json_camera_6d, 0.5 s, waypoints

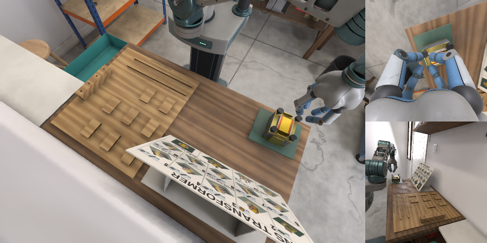R 398 -32 545, 0 42 91, -100 -3 1, 26, tips 0 -23 157, 22 0 158, 0 23 157, -23 0 157. Base. Camera 617, 1 -42 -91
{"arm": {"position": [0.398, -0.032, 0.545], "rotation": [-0.037, 0.905, -0.424, -0.999, -0.035, 0.014], "gripper": 0.026, "thumb": [0.000, -0.023, 0.157], "index": [0.022, 0.000, 0.158], "middle": [0.000, 0.023, 0.157], "ring": [-0.023, 0.000, 0.157]}, "base": [0.000, 0.000, 0.000]}

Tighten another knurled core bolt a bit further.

{"arm": {"position": [0.382, -0.028, 0.539], "rotation": [0.744, 0.608, -0.276, -0.668, 0.674, -0.316], "gripper": 0.027, "thumb": [0.000, -0.022, 0.157], "index": [0.023, 0.000, 0.158], "middle": [0.000, 0.023, 0.158], "ring": [-0.023, 0.000, 0.157]}, "base": [0.000, 0.000, 0.000]}
